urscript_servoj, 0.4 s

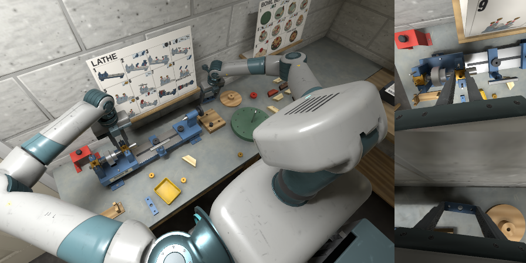R joints 79 43 -100 81 -106 64 -129, 723 -338 35, 21 -3 -98, -13 -99 0, 85. L joints 89 43 -91 107 88 -88 63, 590 217 189, 0 0 -100, -1 -100 0, 27. Torso joints 803. Base. Camera 49 220 926, 47 -34 -82, -57 -82 1
servoj([1.3775, 0.7561, -1.7384, 1.4223, -1.8510, 1.1086, -2.2467]) # right
rq_move(85) # right
servoj([1.5485, 0.7438, -1.5875, 1.8616, 1.5437, -1.5441, 1.1060]) # left
rq_move(201) # left
set_torso([0.803])
set_base([0.000, 0.000, 0.0000])

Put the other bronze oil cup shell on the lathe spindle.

servoj([1.4898, 0.8743, -1.7162, 1.7201, -1.8557, 1.2783, -1.9988]) # right
rq_move(105) # right
servoj([1.5825, 0.7627, -1.5604, 1.9609, 1.5848, -1.5808, 1.1942]) # left
set_torso([0.807])
set_base([0.000, 0.000, -0.0002])
